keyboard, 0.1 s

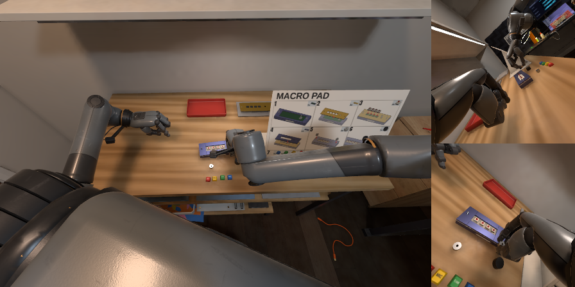R 59 537 329, 0 100 0, -6 0 100, 7, tips 17 35 124, 25 59 125, 6 57 124, -14 43 56. L -195 528 406, 53 85 6, -84 53 -10, 0, tips 23 -44 81, 23 -47 124, 6 -44 75, -13 -41 67. Head 22 56. Camera 593, 0 83 56, 100 0 0

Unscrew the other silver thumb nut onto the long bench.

R> a5 f1 s8 e2 x7
